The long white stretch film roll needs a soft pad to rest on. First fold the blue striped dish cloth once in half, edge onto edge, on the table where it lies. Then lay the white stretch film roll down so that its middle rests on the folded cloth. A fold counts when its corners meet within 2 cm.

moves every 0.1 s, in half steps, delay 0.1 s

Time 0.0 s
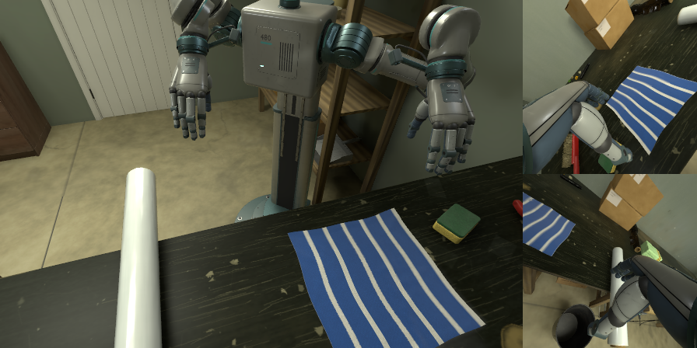C543 R465582388499600500497500400093t515490622i521603619m504605623r487605619l472601598e432511490 L580583363500600499503501600093t515510622i521397619m504395623r487394619l472398598e630586440

hold
Lm500501500
Li498500500m500515501r500508502l500502501
Li496500500m500539494r500536501l501519507
Li495500500m501558477r501558485l504543503
Lm502552466r503562465l509561482
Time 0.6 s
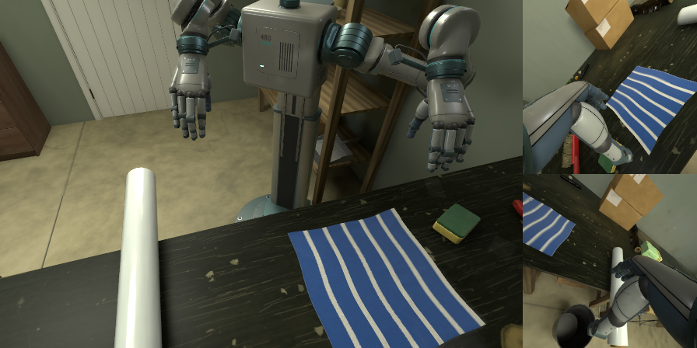C543 R465582388499600500497500400093t515490622i521603619m504605623r487605619l472601598e432511490 L580583363500600499503501600081t515510622i518397619m504432618r487428621l473417605e630586440

Lm502531470r504540462l509549468
Li499500500r503517471l507527470
Lm501503493l503508483
hold
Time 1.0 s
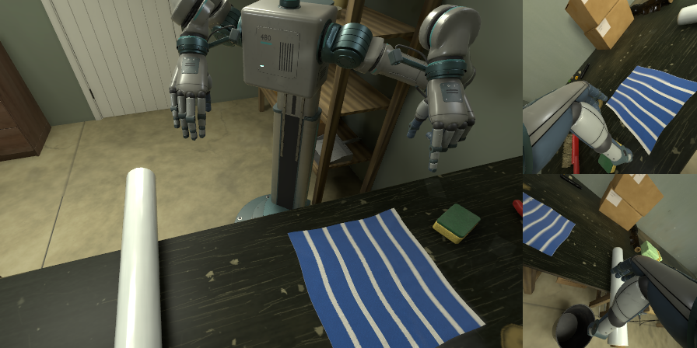C543 R465582388499600500497500400093t515490622i521603619m504605623r487605619l472601598e432511490 L580583363500600499503501600065t515510622i516397619m506463588r491468581l481467574e630586440

Rm500499500 Lr500501497
Ri498500500m500485501r500493502l500498501 Ll501500499
Ri496500500m500461494r500464501l501481507 Ll501500499
Ri495500500m501442477r501442485l504457503
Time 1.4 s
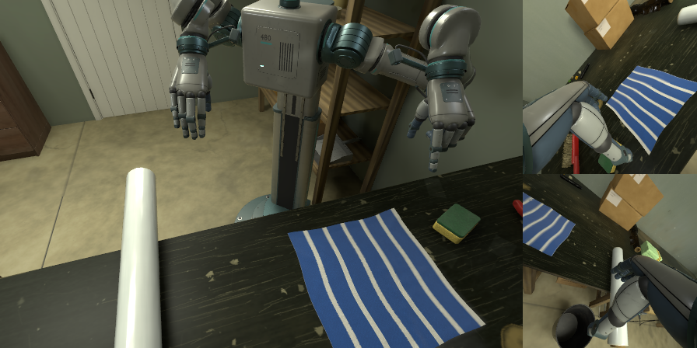C543 R465582388499600500497500400091t515490622i519603619m504589624r487595622l472597601e432511490 L580583363500600499503501600065t515510622i516397619m506463587r491469579l482468571e630586440

Rm502448466r503438464l509439482
Rm502469470r504460461l509451468
Ri499500500m501488483r503483471l507473470
Rm501497493r501497489l503492483
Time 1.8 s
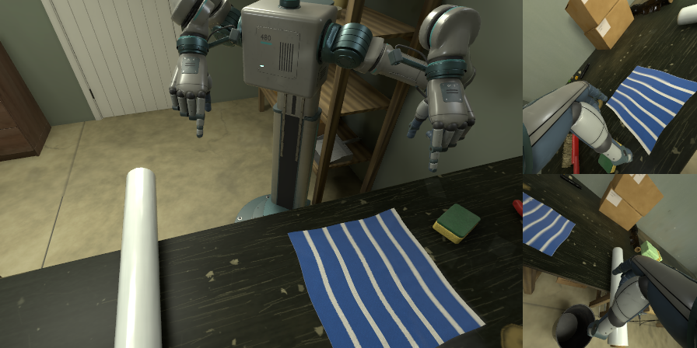C543 R465582388499600500497500400065t515490622i516603619m506537590r491533584l480535578e432511490 L580583363500600499503501600065t515510622i516397619m506463587r491469579l482468571e630586440

Rm500499497r500499495
Rr500499497
R501500496498500501500l501500498
R501500489496498501500l501500499
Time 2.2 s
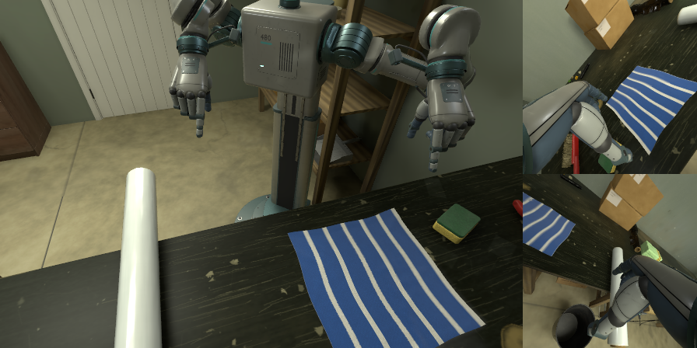C543 R465582388499600499497499400065t515490622i516603619m506537587r491532579l481532571e432511490 L580583363500600499503501600065t515510622i516397619m506463587r491469579l482468571e630586440

R502498483492498502500e498504492
R505496478489498505500e499504490
R508496473487496505500e501506487
R512496466485494504500e500508484
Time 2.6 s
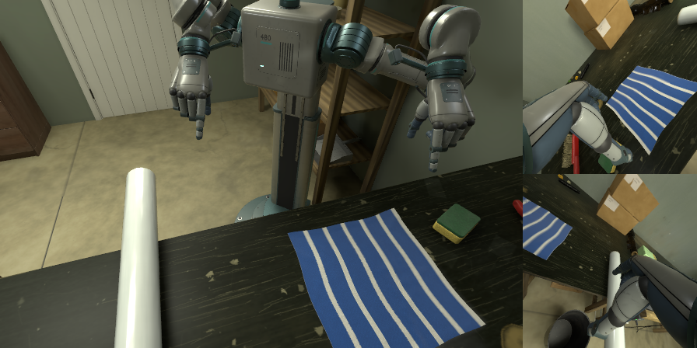C543 R466581383496600492500492400065t515490622i516603619m506537587r491531579l482532571e432512487 L580583363500600499503501600065t515510622i516397619m506463587r491469579l482468571e630586440

R515494463480492503500e501508481
R521492460478488504500e501508479
R528490458478486504500e502512477
R538488455476484502500e501514473
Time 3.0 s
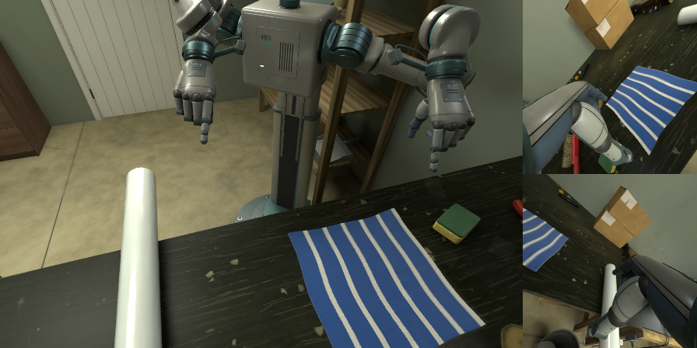C543 R470580373495597477508477403065t515490622i516603619m506537587r491531579l482532571e432514483 L580583363500600499503501600065t515510622i516397619m506463587r491469579l482468571e630586440

R547490457473480501500e501516471
R555490459473476499500
R563492465475472498500
R573494471476468496500e502522467
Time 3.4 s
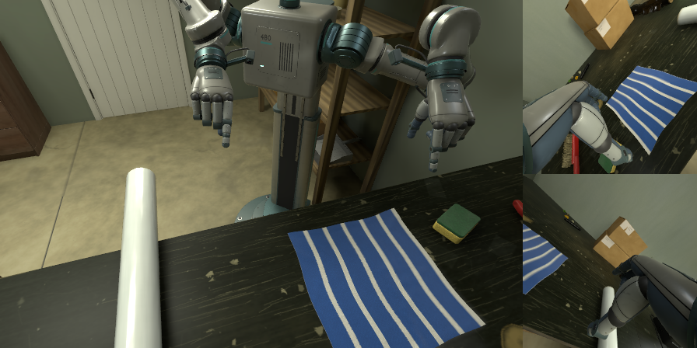C543 R482577364500591458525460412065t515490622i516603619m506537587r491531579l482532571e432518476 L580583363500600499503501600065t515510622i516397619m506463587r491469579l482468571e630586440

R581496479480466495500e506524466
R586500488483462496500e504528466
R591508499484458496500e501532463
R593514509489456497500e501534463
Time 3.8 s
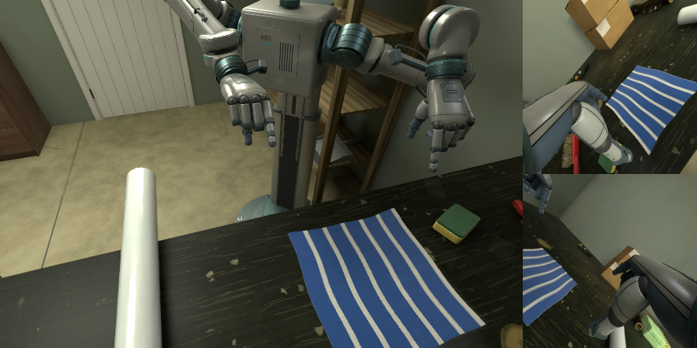C543 R502578360516585449547448428065t515490622i516603619m506537587r491531579l482532571e434523469 L580583363500600499503501600065t515510622i516397619m506463587r491469579l482468571e630586440

R592524520494456500500e501538463
R588532529497456503500e503542464
R579538535499456504500e504542466
R570546540502458508500e506542466
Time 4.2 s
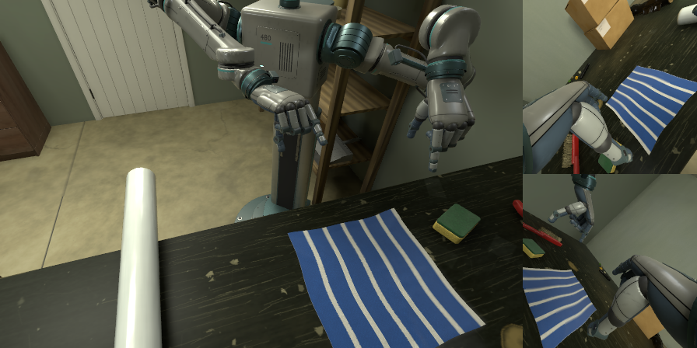C543 R522584366531584455568448449065t515490622i516603619m506537587r491531579l482532571e435531461 L580583363500600499503501600065t515510622i516397619m506463587r491469579l482468571e630586440

R561554542505460513500e508542467
R550562543507464519500e508548467
R539566537508468523500e510548468
R524564529506474523500e511544472
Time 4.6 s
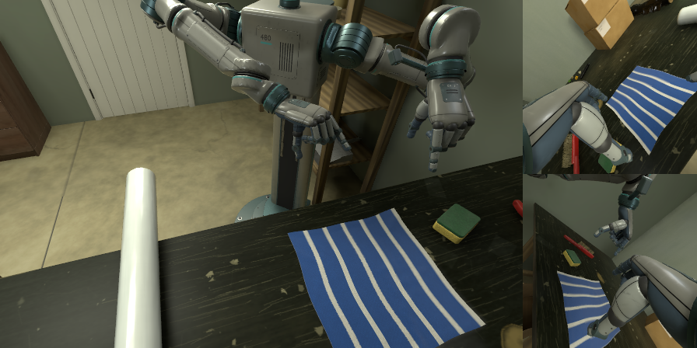C543 R533597376529590468586460468065t515490622i516603619m506537587r491531579l482532571e437541454 L580583363500600499503501600065t515510622i516397619m506463587r491469579l482468571e630586440

R516564523505480526500e512546474
R507562513504488530500e514546476
R501560502500494531500e515542479
R494556493497498530500e516540481
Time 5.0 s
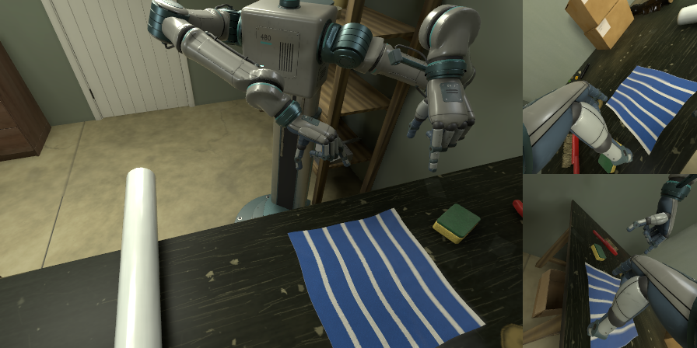C543 R534611379513595473595481476065t515490622i516603619m506537587r491531579l482532571e440550449 L580583363500600499503501600065t515510622i516397619m506463587r491469579l482468571e630586440

R490550486495504528500e514538484
R486540477491510527500e515536486
R484534471488512526500e513540488
R485528465487516522500e517540487
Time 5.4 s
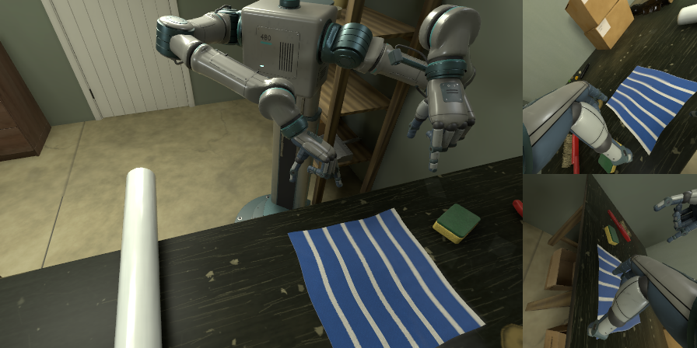C543 R531621374491594468596499472065t515490622i516603619m506537587r491531579l482532571e443559445 L580583363500600499503501600065t515510622i516397619m506463587r491469579l482468571e630586440

R484520461485518521500e518536489
R482512461482520517500e514530492
R484506463481522513500e511528495
R485502465480522511500e513528495 Le500500500
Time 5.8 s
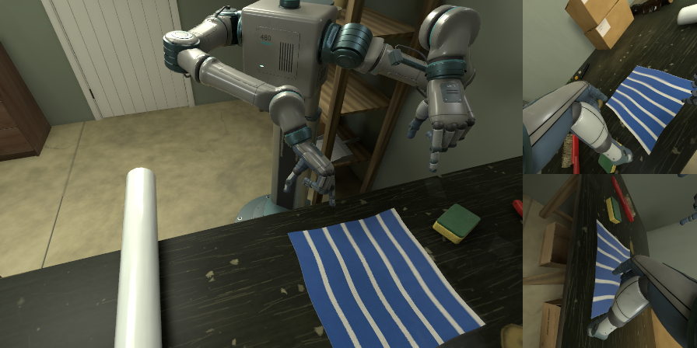C543 R526624365474588459590507457065t515490622i516603619m506537587r491531579l482532571e446567443 L580583363500600499503501600065t515510622i516397619m506463587r491469579l482468571e630586440

R485496467482520509500e512526497
R486494469484518508500e512524497
R488492470483518506500e514520496
R490492476485516504500e512522497
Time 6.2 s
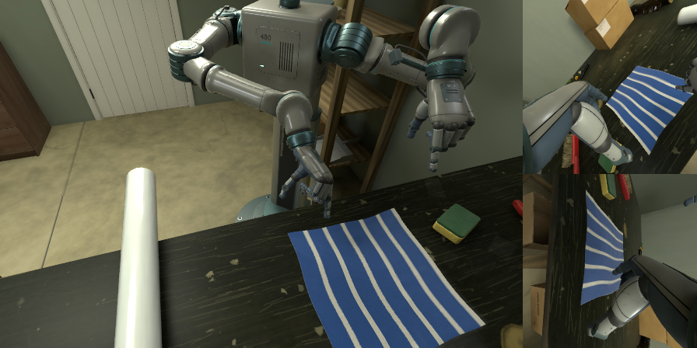C543 R523622358463580453582505444065t515490622i516603619m506537587r491531579l482532571e449572442 L580583363500600499503501600065t515510622i516397619m506463587r491469579l482468571e630586440

R491492480486512502500e508518498
R492492484488510501500e506510498
R493494489490508503500e506508498
R496496493492506502500e506510498
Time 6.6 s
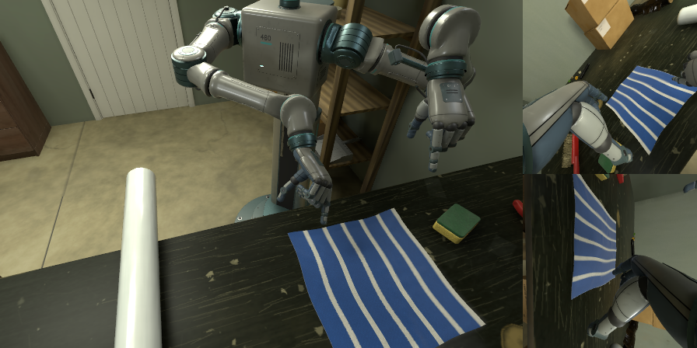C543 R521620354458575450577501437065t515490622i516603619m506537587r491531579l482532571e450575442 L580583363500600499503501600065t515510622i516397619m506463587r491469579l482468571e630586440

R499498496
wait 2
R500500500
hold
Rt500506500i500495502 L500504500t500494500i500505502
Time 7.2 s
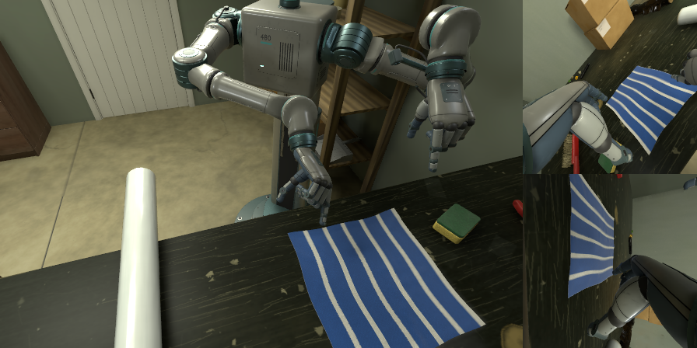C543 R520620354457574449577500436065t515490622i516603619m506537587r491531579l482532571e451575442 L580583363500600499503501600065t515510622i516397619m506463587r491469579l482468571e630586440

R501504498500502500500t500512500i499489503 L502520501500504500500t500488500i499511503
R500506494t500512500i499489503 L505540503500510500500t500488500i499511503
R504510491t500511500i500489503 L509564504500516500500t500489500i500511503
R503512489t500512500i500488502 L511582503500520500500t500488500i500512502
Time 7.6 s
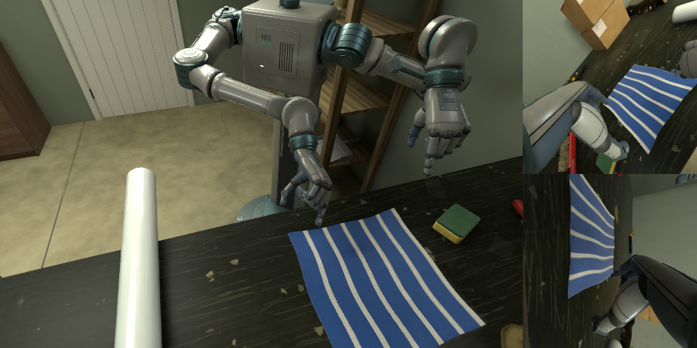C543 R521621353456574449576500435047t515502622i515592622m506536587r491531579l482532571e452576442 L581591363500600499510501600047t515498622i515408622m506463587r491469579l482468571e629593444

R503516487t500511500i500488501 L511594503500522500500t500489500i500512501e480570551
R503518487t500508500i500488501 L509596504501522502500t500492500i500512501e473570548
R503524489499500498500t500506500i500488500 L507598504501518502500t500494500i500512500
R502528491t500504500i500489500 L507598504500514500500t500496500i500510500e489528552
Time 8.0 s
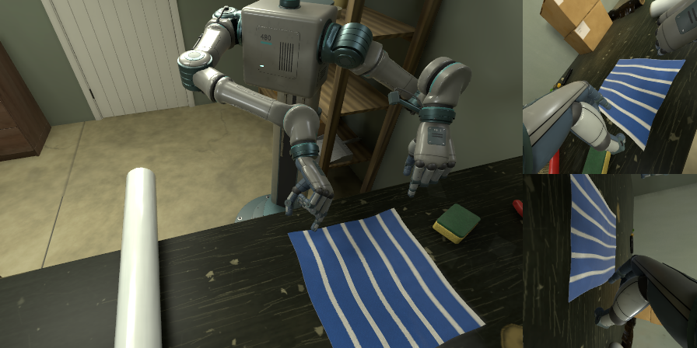C543 R521625350457574449576500435028t515514622i515577623m506536587r491531579l482532571e455577442 L583613364500600500525500597028t515486622i515423623m507463587r491469579l482468571e624607455

R500530494t500505500i500494500 L505592505500510500500t500495500e505498550
R501530498t500507500i500497500 L503582503t500493500e511484541
R502524499t500508500 L502560501t500492500e511482526
R499516498t500499499i500496499 L502538501500500500500t500501500i500504500e505490513
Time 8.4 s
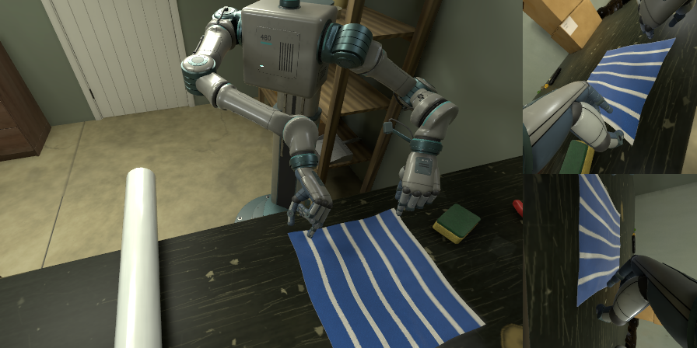C543 R522631349457574449576500435017t515521622i515570623m506536587r491531579l482532571e456580442 L584630364500600500529500596018t515479622i515430623m507463587r491469579l482468571e626605464

R499508498t501509498i501487498m500499498r500499497l501500498 L500518500t501491498i502514498m500501497r500501497l501500498
Rt500504500i499500500m501500500r500500499l501500500 Lt500496499i500504500m500501500r500500499l501500500
Rm500500501l500500501 Lt501486497i501509498m500501497r500501497l501500498
Ri499507501 Lt500500501i499492501m500500501r500500501l500500501
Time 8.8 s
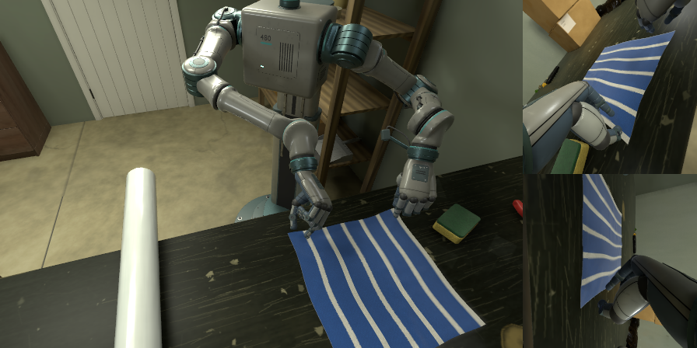C543 R522633349457574449576500435010t515526622i515567623m507536586r491531578l482532570e456581442 L584632364500600500529500596007t516472621i516438622m507464586r491469577l482468570e626605465

R499502502 L500500500500502500500
R496510507500504500500 L501508502500504500500
R493520512500506500500 L503516503500506500500e504490509
R494524510 L503522503e506486509
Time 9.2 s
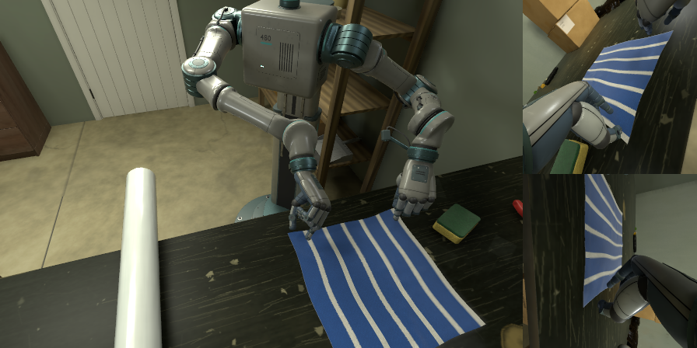C543 R521635350456574450575500433012t515526622i515569623m506536587r491532578l481532571e456582442 L584634365500600500532500595012t515474622i515431623m507464586r491469578l481468570e627604466

R497524505 L501524502e506488507
R500520500 L500520500
R499512498 L500512500
R500506500 L500506500
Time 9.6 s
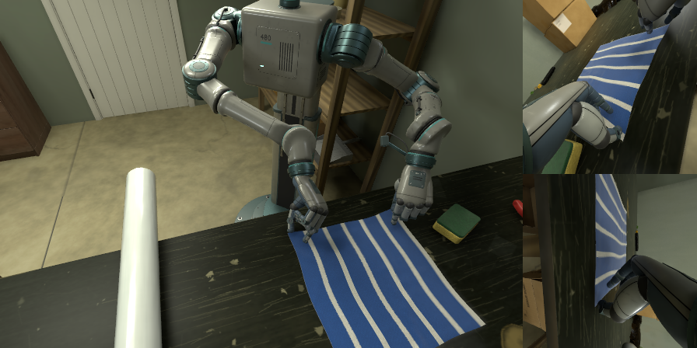C543 R520639351456574450574500433012t515526622i515569623m506536587r491532578l481532571e456584442 L584638365500600500532500595012t515474622i515431623m507464586r491469578l481468570e627603467

R500504500 L500504500
Lt500501500
hold
hold
R502504499 L500504500t499501500
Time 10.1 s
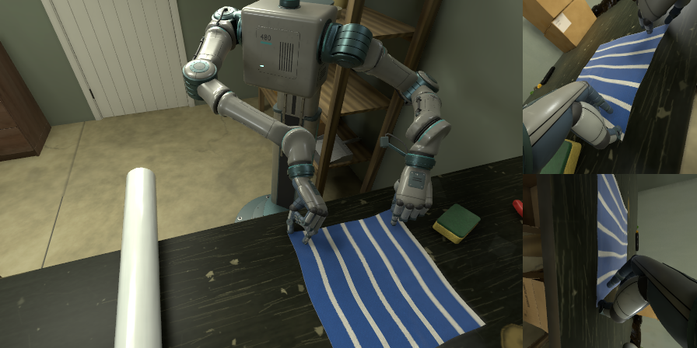C543 R520639351456574450574500433012t515526622i515569623m506536587r491532578l481532571e456584442 L584638365500600500532500595012t515474622i515431623m507464586r491469578l481468570e627603467

R500506500
L500506500
R500502500
Rt500499500
hold
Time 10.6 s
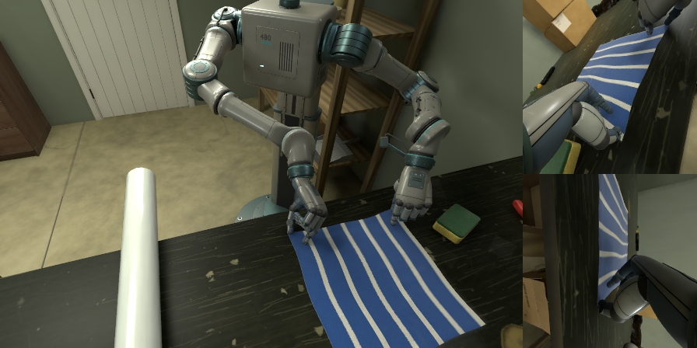C543 R520640351456574450574500433012t515526622i515569623m506536587r491532578l481532571e456584442 L584639365500600500532500595012t515474622i515431623m507464586r491469578l481468570e627603466

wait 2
R502504499
R502506499
Lt500501501
Rt502499500
Rt503499500
R499504498
Rt504500500
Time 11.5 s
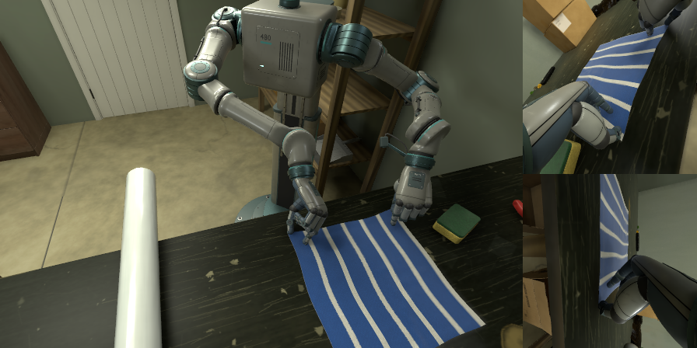C543 R521640351455574450574500433012t513525622i515569623m506536587r491532578l481532571e456584442 L584638365500600500532500595012t515474622i515431623m507464586r491469578l481468570e627603466

Lt501502501
hold
R499506498t505500501
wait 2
Rt506500501
Lt501502500
hold
Rt506500500 Lt501503500
Rt507500500
hold
R498498499 L500504500
R499490498500498500500t507500500
R503492495t506500500
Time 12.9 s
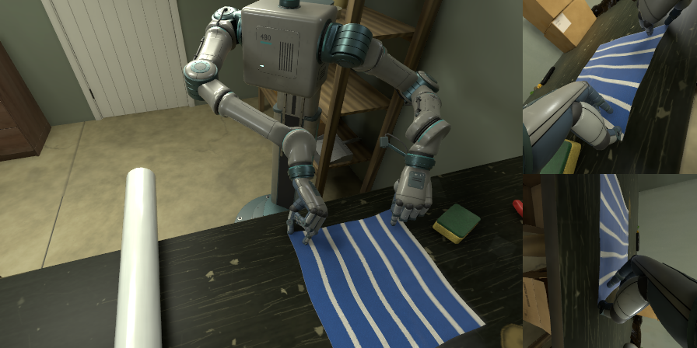C543 R520640351455574450575500433012t517526622i515569623m506536587r491532578l481532571e456583442 L584639365500600500532500595012t515475621i515431623m507464586r491469578l481468570e627603466

R504496491t502500500
R504504493t496500500
R501512496t495500500e506512500
R499512498 L500504500t501502502
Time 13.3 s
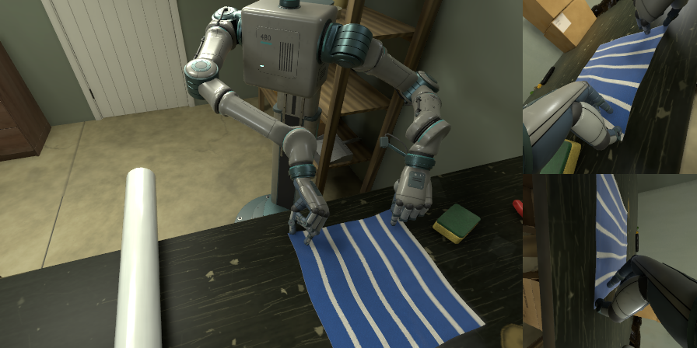C543 R521639350456574450575500434012t518526622i515569623m506536587r491532578l481532571e458584442 L584639365500600500532500595012t515475622i515431623m507464586r491469578l481468570e627603467

R498510499t498500500 Lt500502502
hold
hold
hold
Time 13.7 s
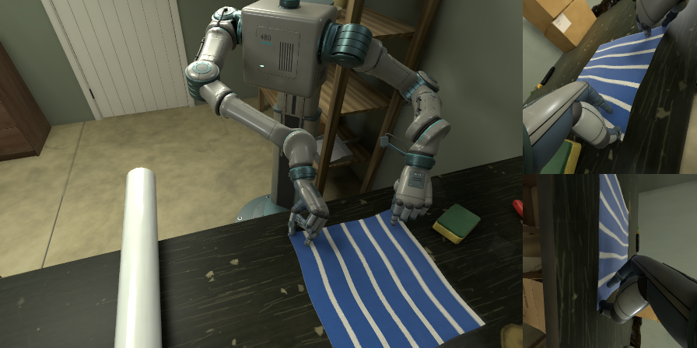C543 R521640350456574449575500434011t513526622i515569623m506536587r491532578l481532571e458585442 L584638365500600500532500595012t515474623i515431623m507464586r491469578l481468570e627603466

R501506498t502504500i501493499 L499506496t500494499i500507499
R505506495 L498506492t500493499
R506506492 L497508490
R506506492t502505500i500499500 L499506490t500495500i500501500
R507506494 L500506492t500496500
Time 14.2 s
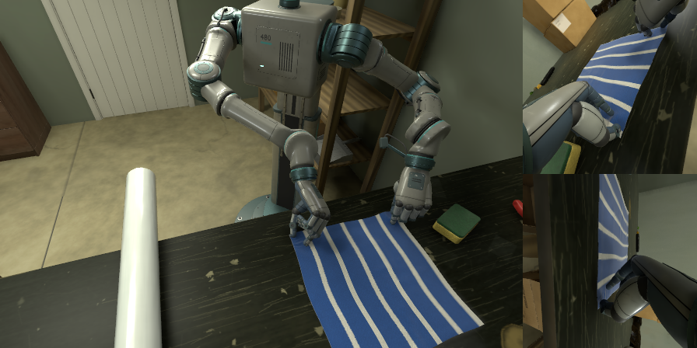C543 R522640349455574449575500434006t513528622i516562622m506536587r491532578l481532571e459585442 L584638364500600500533500595003t515469622i516438622m507464586r491469578l481468570e628602465

R509506494t502505500i499506501 L497506490i499495500
R508506492t502505500 L497506490t500496500
R506506492t503505500 L499506490
Rt503505500 Lt501496500
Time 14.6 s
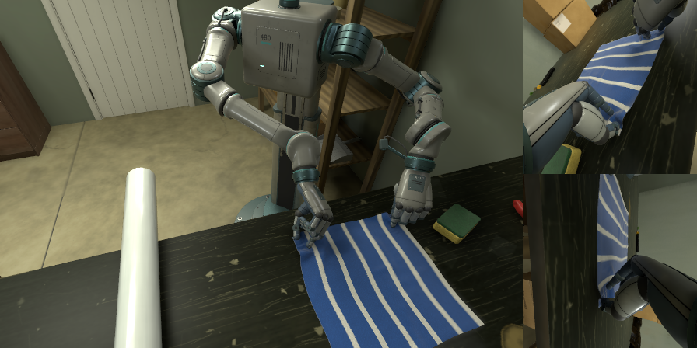C543 R524640348455574449575500434004t512532622i515566623m506536587r491532578l481532571e462584441 L583638362500600500533500595001t515464622i515433623m507464586r491469578l481468570e628602463

Rt503505500i500502500 Lt500497500
Rt503506500 Lt500497500
R501506498t503506500 Lt500497500
Rt503506500
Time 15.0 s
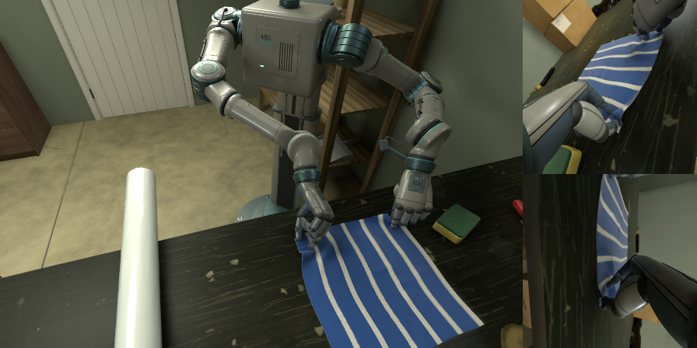C543 R524640348455574449575500434002t512536622i515568623m506536587r491532578l481532571e462584441 L583639362500600500533500595000t515461622i515433623m506464587r491469578l481468570e628602463

Rt503506499 Lt500497500
Rt503507499
Rm500500499 Lt501497499i501506499r500500499
Rt503507499 L499506498t501490495i502514497m500502496r500501497l501500497
Lt502483492i503520495r500501496l502501496
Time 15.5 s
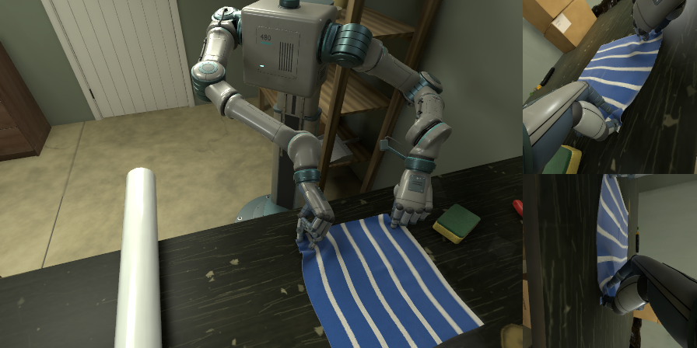C543 R524640347455574449575500434000t512538623i515568623m506537587r491532578l481532571e462584441 L583638362500600500533500595000t515460622i515436622m506463587r491469578l481468570e628602463

Rt503507499 Li503517495m500502496r500501496
Rt504508499 Lm500502496r500501496l502500496
Lm500502496r500501496l502500496
Lm500502496r500501496
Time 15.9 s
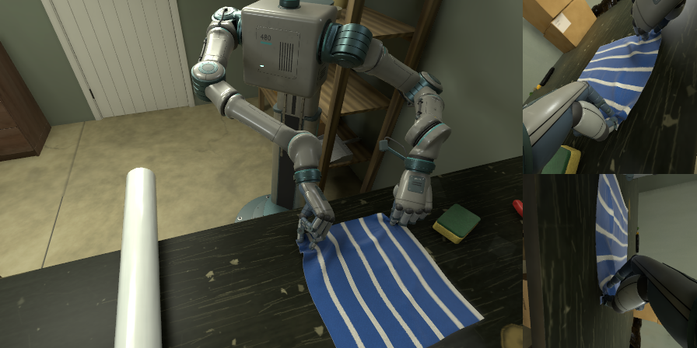C543 R524640347455574449575500434000t511539624i515569623m506538588r491532578l481532571e462584441 L583639362500600500533500595000t516457620i517442621m506464583r492471573l483469564e628602463

Rt504509498 Lm500502496r500501496l501501496
Rt504511495i501491499m500498498r500499499l501500499 Lm500501496r500501496l500501496
Rt505519492i502483497m500498496r500499496l502499497 Lm500501496r500501496
Rt506524488i503478494l502499496 Lm501501496r500501496l500500497
Rt505523490i503483495m501498496r500499496l502499496 Lm501501496r500500496
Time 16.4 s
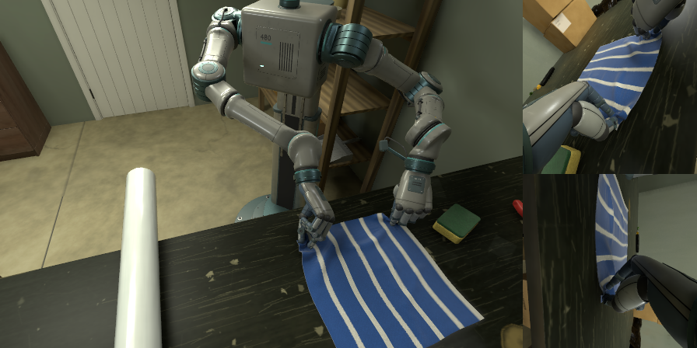C543 R524640347455574449575500434000t513544622i516559622m506539586r491531577l482531569e462584441 L583639362500600500532500595000t516456620i517442621m506465579r492472569l483470559e628602463

Ri503485495m501498496r500499496l502499496 Lm501501496
Rt504522491m500498496r500499496l501499496 Lm500501496r500500497
Rm500498496r500499496l501499496 Lm500501496r500499497
Rm500498496r500499496l501500496 Lm500501496
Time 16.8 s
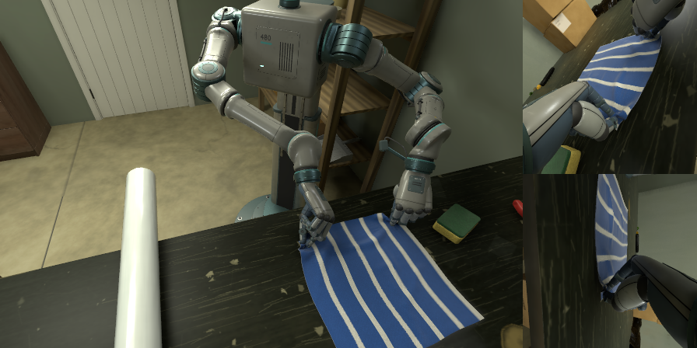C543 R524640347456574449575499434000t514546622i517559622m506539583r492529571l483530562e462584441 L583639362500600500532500595000t516456620i517442621m507466574r492472565l483470557e628602463

Rm500498496r500499496 Lm500501496
Rm500498496r500499496l501500498
Rm500498496r500499496l500501498 Lm500501497
Rr500500496
Rm501499496r500500496l500501499
R500506500l500501499 L501502498
R500494500r500500497 L501496498
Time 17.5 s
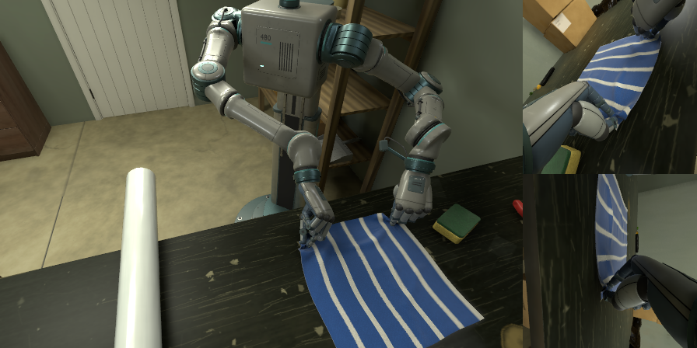C543 R524640347456574449575499434000t514546622i517560622m506539580r492528566l483531557e462584441 L583639362500600500532500595000t516456620i517442621m507467570r492471565l483470557e628602463

R502480499502500499500 L499488498
R499466498t503517492i501486496r500500497 L500474500
R500460500t502511495i500492498m500498498e492488500 L500464500
R501462502t501509496i499494498 L500462500
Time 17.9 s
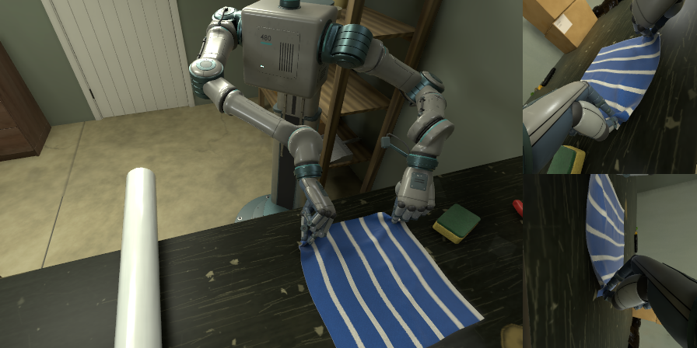C543 R524634347456574450575500434000t514546622i517560622m506539579r492528564l483531556e460582441 L583634362500600500532500595000t516456620i517442621m507467570r492471565l483470557e629600462

R500468500t502510496i500493498 L500468500e500496494
R499480498 L500480500e499500496
R500494500
Rr500501499
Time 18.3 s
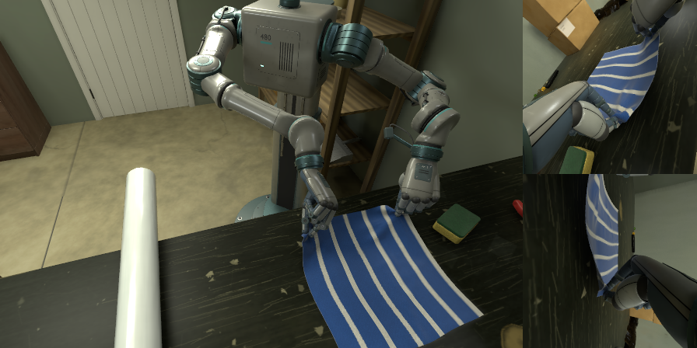C543 R524629347456574450575500434000t514546622i516561622m506539579r492528564l483531556e460580441 L583629362500600500532500595000t516456620i517442621m507467570r492471565l483470557e629600461

hold
R498498501 L500498500
R490480503 L492482502
R483458505 L483460505
R471434509e460472506 L471434509
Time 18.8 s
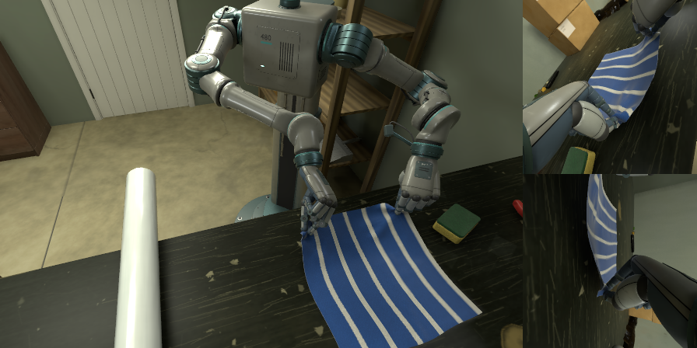C543 R522625348456574450575500434000t514546622i516561622m506539579r492529564l483531556e457577441 L581625362500600500532500595000t516456620i517442621m507467570r492471565l483470557e629598460

R465414515e454468508 L465414515
R462404522498500501500t503511496i501491498 L462404520
R466404527t503513495i501489498 L465402526e507470465
R469402533498500499500t503515494i502487497 L471402532e503470462
